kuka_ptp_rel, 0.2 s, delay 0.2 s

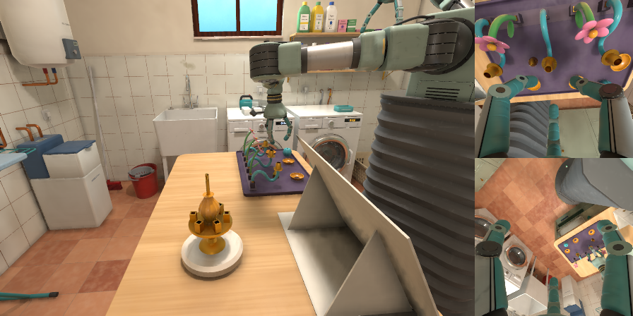R joints 130 30 -81 100 -104 141 115, 362 -125 571, 0 0 -100, 0 100 0, 142, tips 0 -82 147, 71 41 147, -71 41 147. L joints 85 53 -98 100 -118 93 17, 478 299 157, -6 -7 -100, 100 -2 -6, 59, tips 0 37 146, 33 -19 147, -32 -19 146. Torso joints 505. Base. Camera -266 885 452, 82 -44 -38, -48 -88 -2

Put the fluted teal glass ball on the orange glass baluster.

L: PTP_REL {A1 -1.57, A2 -7.35, A3 0.64, A4 -8.71, A5 0.95, A6 -0.90, A7 -1.13}
L: GRIP(59.0)
